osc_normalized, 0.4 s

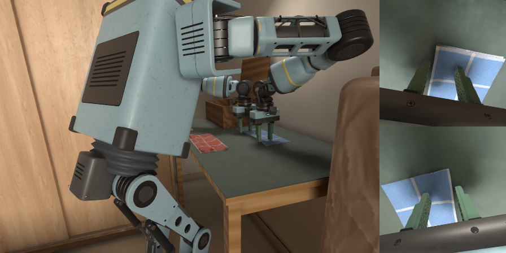R 390 -258 801, 3 -2 -100, -82 57 -4, 42. L 484 -123 798, 3 -2 -100, 82 -56 3, 42. Base. Camera -419 -574 1073, 71 66 -24, 67 -74 -6

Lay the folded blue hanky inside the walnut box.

[0.002, 0.004, -0.052, 0.000, 0.000, 0.000, 0.23, 0.002, 0.000, -0.042, 0.000, 0.000, 0.000, 0.24, 0.000, 0.000, 0.000]
